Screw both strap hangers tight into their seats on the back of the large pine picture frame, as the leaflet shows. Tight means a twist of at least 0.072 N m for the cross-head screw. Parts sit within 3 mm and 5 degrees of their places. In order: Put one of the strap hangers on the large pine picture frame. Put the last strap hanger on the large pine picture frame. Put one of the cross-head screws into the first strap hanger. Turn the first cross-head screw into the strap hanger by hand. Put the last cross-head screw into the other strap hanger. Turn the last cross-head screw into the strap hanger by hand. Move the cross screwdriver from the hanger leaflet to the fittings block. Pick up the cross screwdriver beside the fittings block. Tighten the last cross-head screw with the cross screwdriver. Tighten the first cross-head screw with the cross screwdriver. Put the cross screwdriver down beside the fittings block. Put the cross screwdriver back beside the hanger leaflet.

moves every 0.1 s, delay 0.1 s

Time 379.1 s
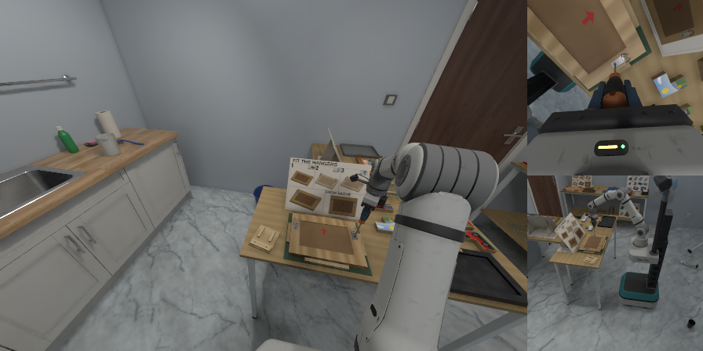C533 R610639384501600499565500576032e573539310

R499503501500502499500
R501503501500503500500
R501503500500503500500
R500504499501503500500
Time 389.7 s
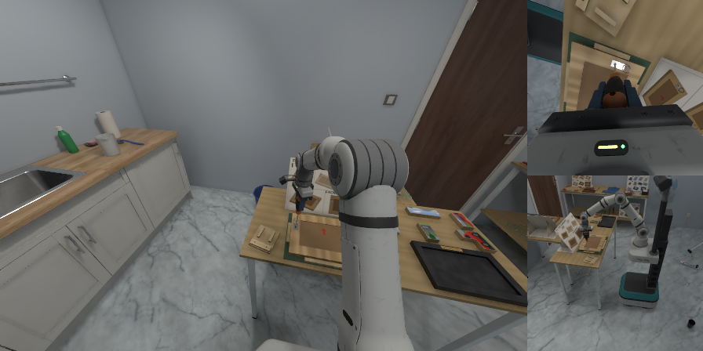C533 R543639398501600501477499597032e545538314

hold
hold
hold
R500497500
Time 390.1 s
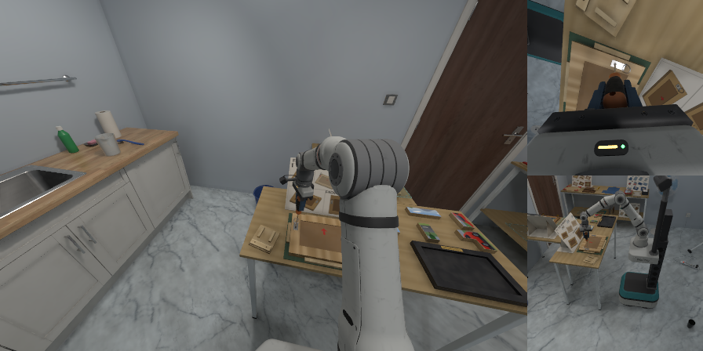C533 R543639398500600501477499597032e545539314

R500494500
R500489500
R500485500
R500484500
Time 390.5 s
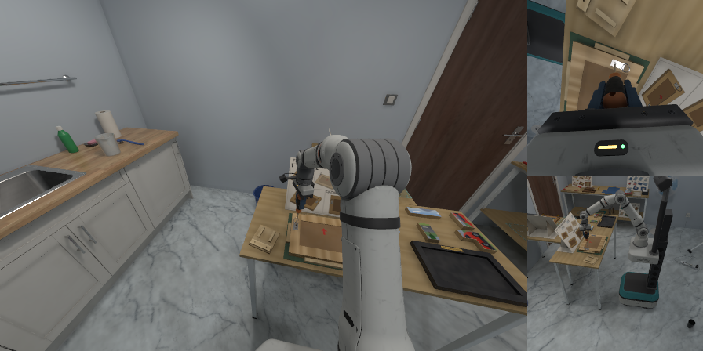C533 R543636398500600501477499597032e545538313

R499483498501500500500
R500487495505499501500
R502493493509498503500
R502497492511498503500
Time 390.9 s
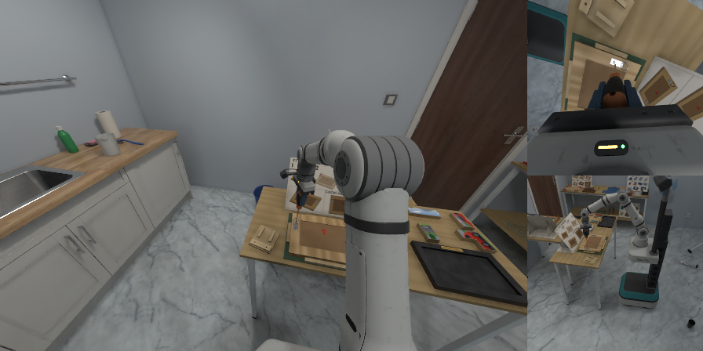C533 R543631396498600507476492597032e546534307

R502498494511498503500
R500500494511498502500
R499501494511498501500
R500501494511498501500
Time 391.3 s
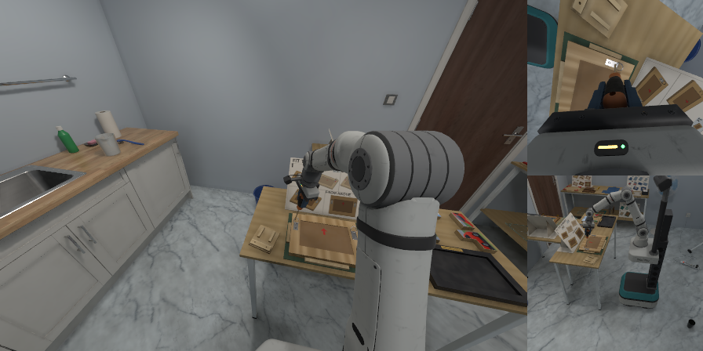C533 R543631394494597523474476593032e547529298

R501501494511498501500
R500502494511498500500
R498501494511498499500
R498502494511498499500
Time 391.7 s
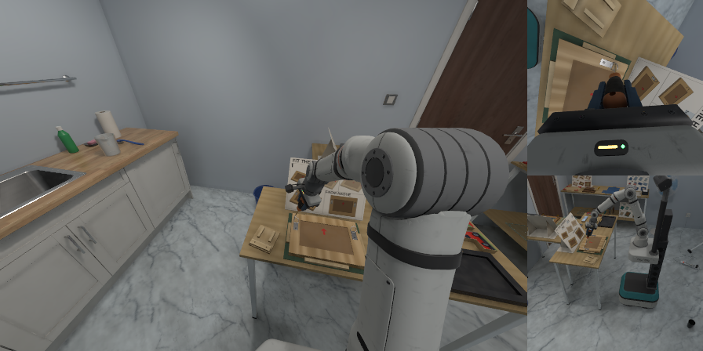C533 R543632391493592538471461588032e547526291

R499503495510498499500
R498504495510498498500
R495503495510498497500
R495504495510498497500
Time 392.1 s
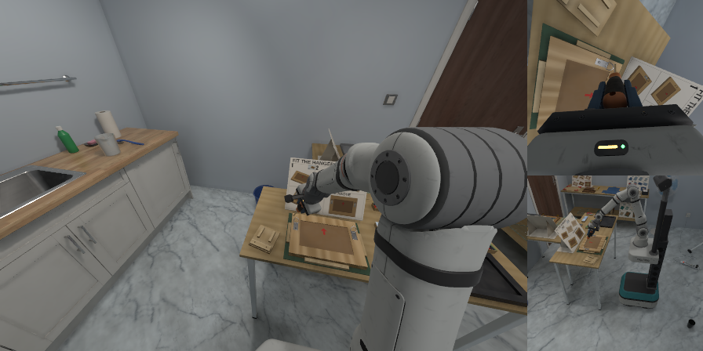C533 R542633389494585552467449580032e547524287

R496503497509498497500
R495505497509498496500
R494505496509498496500
R494507496509498495500
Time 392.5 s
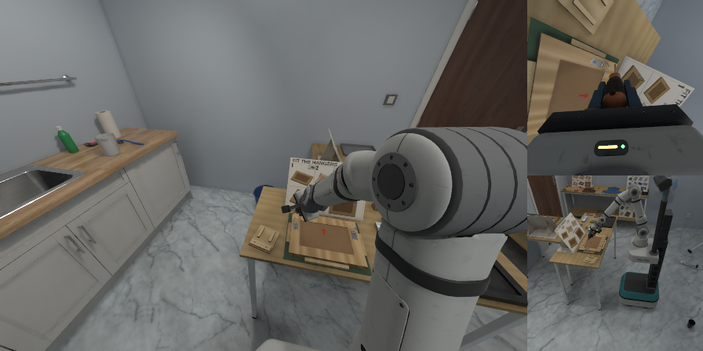C533 R540635388497578563462441571032e546524285

R496506497508498495500
R496508497508498494500
R495507497508498494500
R493506499507498493500
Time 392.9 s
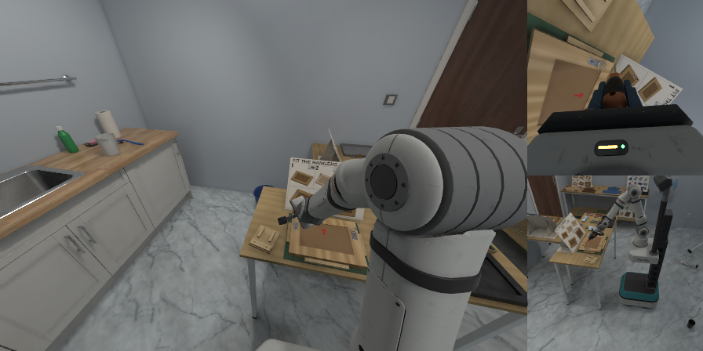C533 R538638386501570571455436563032e544525287

R493505499507498493500
R493507498507498492500
R493507497507498492500
R494508497507498492500
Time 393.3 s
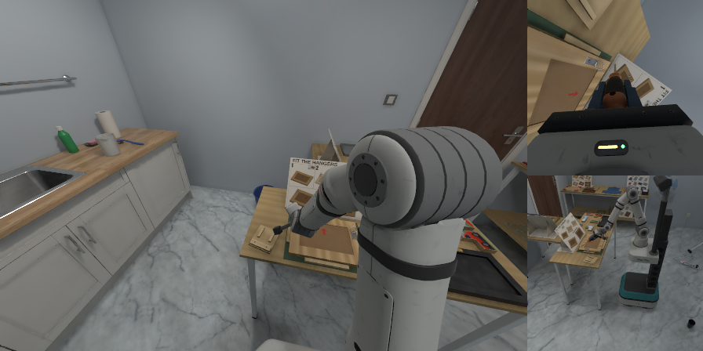C533 R535641386506562578447436555032e541526291

R494509497507497491500
R494509497506497491500
R491510496506498490500
R492511496506498490500
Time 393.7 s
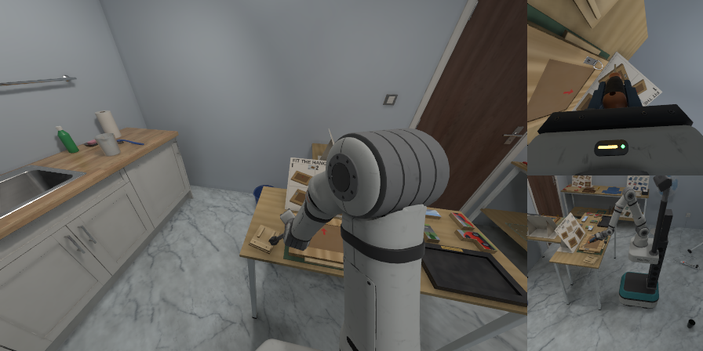C533 R532645384510553584436439547032e536529297

R492511497506498489500
R493510498505498489500
R493510497505498488500
R495511496505497488500
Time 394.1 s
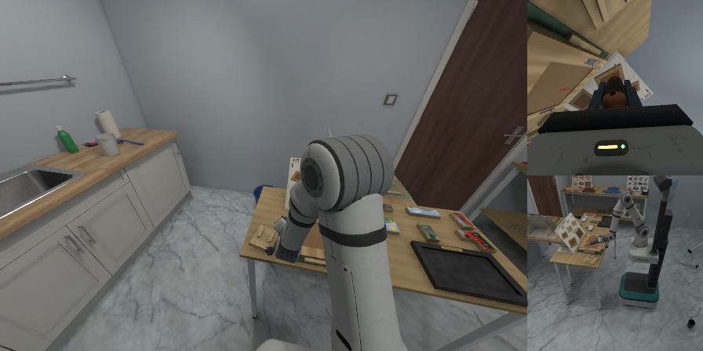C533 R529649383516544588426447540032e529535306

R495512496505497488500
R494512496505497487500
R492514495506498486500
R492514494506498486500
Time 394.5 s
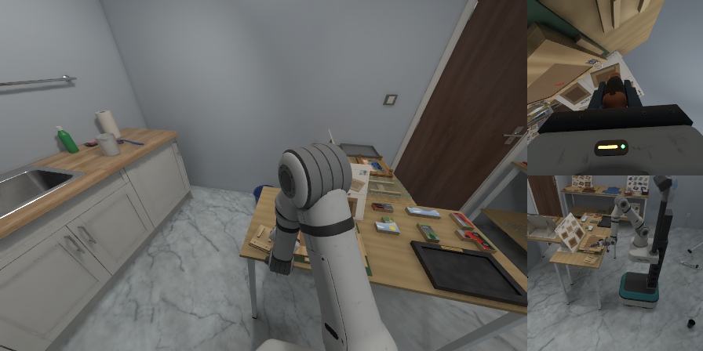C533 R527655381519534592415459533032e521543315

R495512493505497486500
R495512491505497485500
R495513489505497485500
R494514489505497485500
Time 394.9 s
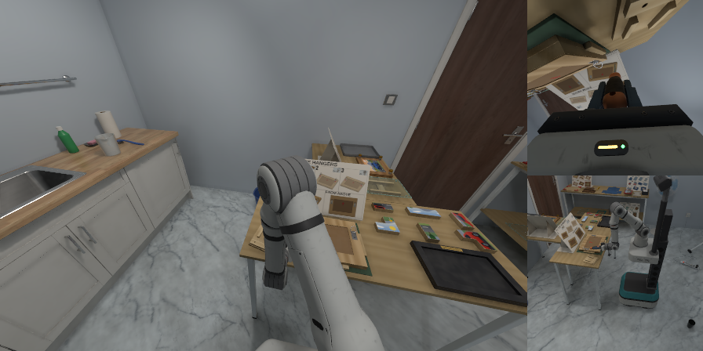C533 R524660378522522595407476527032e511554323

R494514488505497484500
R494514485504496483500
R493515483504496484500
R495514486503498489500
